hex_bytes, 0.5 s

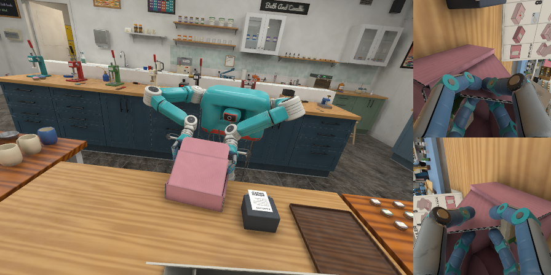R -88 457 745, -17 53 -83, 75 62 24, 29, tips 0 -21 124, 21 0 124, 0 21 123, -21 0 124. L 132 464 685, -17 53 -83, 62 -59 -51, 2, tips 0 8 119, 9 0 120, 0 -8 119, -8 0 119. Base. Camera 1387, 4 41 91, 100 -9 0

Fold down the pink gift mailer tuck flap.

8A779E6AF7658048A7CAD8008008007F38008028007F280280E800802800800800800800800FFF800800800800800800800800800800800800800800800
